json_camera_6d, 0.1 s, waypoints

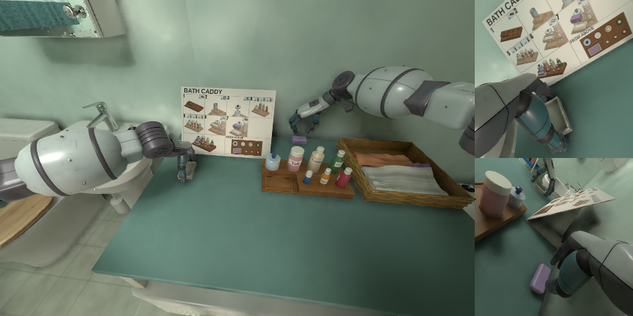R 319 -141 840, 2 61 79, -99 -7 8, 36, tips 21 30 153, 30 86 154, 5 86 155. L -210 41 715, 0 75 66, -5 66 -75, 105, tips 21 4 153, 30 -122 155, 6 -121 155. Base. Head -6 41. Camera 527, 0 -75 -66
{"right": {"position": [0.319, -0.141, 0.840], "rotation": [-0.103, 0.789, -0.605, -0.994, -0.068, 0.080], "gripper": 0.036, "thumb": [0.021, 0.030, 0.153], "index": [0.030, 0.086, 0.154], "middle": [0.005, 0.086, 0.155]}, "left": {"position": [-0.210, 0.041, 0.715], "rotation": [0.999, 0.028, -0.036, -0.046, 0.656, -0.753], "gripper": 0.105, "thumb": [0.021, 0.004, 0.153], "index": [0.030, -0.122, 0.155], "middle": [0.006, -0.121, 0.155]}, "base": [0.000, 0.000, 0.000], "head": [-0.099, 0.722]}

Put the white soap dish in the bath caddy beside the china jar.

{"right": {"position": [0.320, -0.142, 0.839], "rotation": [-0.103, 0.789, -0.605, -0.994, -0.068, 0.080], "gripper": 0.036, "thumb": [0.022, 0.029, 0.153], "index": [0.030, 0.087, 0.154], "middle": [0.005, 0.086, 0.154]}, "left": {"position": [-0.210, 0.042, 0.716], "rotation": [0.999, 0.019, -0.028, -0.034, 0.660, -0.750], "gripper": 0.101, "thumb": [0.021, 0.002, 0.153], "index": [0.030, -0.119, 0.155], "middle": [0.006, -0.118, 0.155]}, "base": [0.000, 0.000, 0.000], "head": [-0.106, 0.719]}
